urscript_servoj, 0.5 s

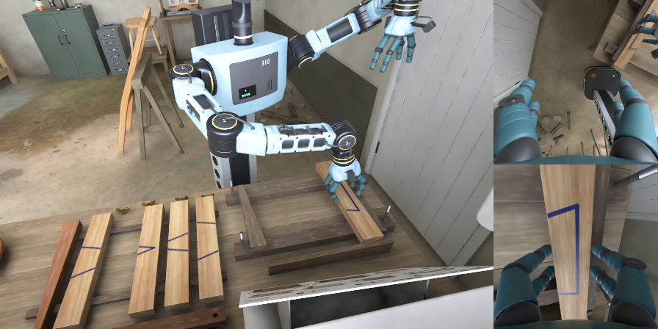R joints 80 9 -90 73 81 -73 -2, 518 57 66, 9 21 -97, 39 89 23, 54, tips 19 -40 131, 19 30 131, -19 30 131, -19 -39 131. L joints 140 68 -106 102 -65 116 -52, 389 337 371, 0 0 -100, 0 -100 0, 112, tips 19 66 131, 19 -66 131, -19 -66 131, -19 66 131. Torso joints 579. Base. Camera 880 -508 676, -68 40 -62, 54 84 -6
servoj([1.3926, 0.1576, -1.5656, 1.2767, 1.4200, -1.2667, -0.0422]) # right
rq_move(132) # right
set_thumb([0.019, -0.040, 0.131]) # right
set_index([0.019, 0.030, 0.131]) # right
set_middle([-0.019, 0.030, 0.131]) # right
set_ring([-0.019, -0.039, 0.131]) # right
servoj([2.4433, 1.1886, -1.8488, 1.7854, -1.1266, 2.0192, -0.9161]) # left
rq_move(0) # left
set_thumb([0.019, 0.066, 0.131]) # left
set_index([0.019, -0.066, 0.131]) # left
set_middle([-0.019, -0.066, 0.131]) # left
set_ring([-0.019, 0.066, 0.131]) # left
set_torso([0.579])
set_base([0.000, 0.000, 0.0000])

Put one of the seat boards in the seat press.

servoj([1.5045, 0.1574, -1.5244, 1.3012, 1.4941, -1.4283, 0.0215]) # right
rq_move(106) # right
set_thumb([0.019, -0.043, 0.132]) # right
set_index([0.019, 0.039, 0.132]) # right
set_middle([-0.019, 0.039, 0.132]) # right
set_ring([-0.019, -0.043, 0.131]) # right
servoj([2.4437, 1.1896, -1.8485, 1.7878, -1.1262, 2.0190, -0.9144]) # left
set_base([0.000, 0.000, 0.0012])
